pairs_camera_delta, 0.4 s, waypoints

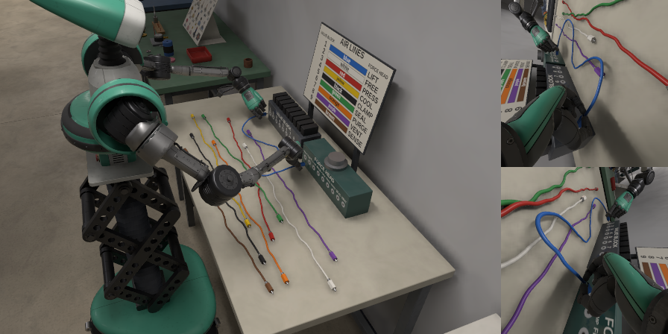R 180 -3 1551, 50 56 65, -35 -56 75, 0, tips 17 35 107, 19 55 109, 6 44 64, -10 42 57, -22 41 52. L 45 -229 1845, 49 54 69, -31 -63 71, 0, tips 18 -35 107, 19 -55 109, 7 -44 64, -10 -43 57, -22 -41 52. Base. Camera 982, 0 -79 -61

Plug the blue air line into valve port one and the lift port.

R: position x=+17 y=-5 z=+3 rotation rx=+0.0 ry=+0.7 rz=-0.1 grip=+1 thumb thumb_x=+1 thumb_y=+5 thumb_z=-2 index index_x=+1 index_y=-5 index_z=-3 middle middle_x=+0 middle_y=+0 middle_z=+0 ring ring_x=+0 ring_y=+0 ring_z=-1 little little_x=+0 little_y=+0 little_z=+0 | L: position x=+17 y=-6 z=+4 rotation rx=+0.3 ry=+0.5 rz=+0.8 thumb thumb_x=+0 thumb_y=-5 thumb_z=-2 index index_x=+1 index_y=+5 index_z=-2 middle middle_x=+0 middle_y=+0 middle_z=+0 ring ring_x=+0 ring_y=+0 ring_z=+0 little little_x=+0 little_y=+0 little_z=+0
